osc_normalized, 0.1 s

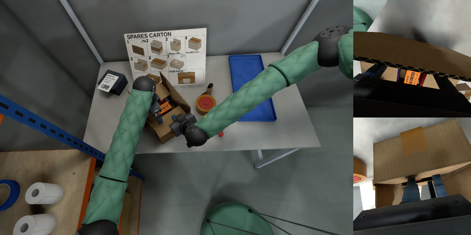R 748 14 112, 79 3 -62, -4 100 0, 0. L 828 83 107, 0 0 -100, 100 4 0, 110. Base. Camera 414 157 845, 40 -19 -90, -52 -85 -6

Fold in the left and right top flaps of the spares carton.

[-0.017, -0.003, 0.035, -0.009, 0.020, 0.014, 0.99, 0.000, 0.000, 0.000, 0.000, 0.000, 0.000, -1.00, 0.000, 0.000, 0.000]
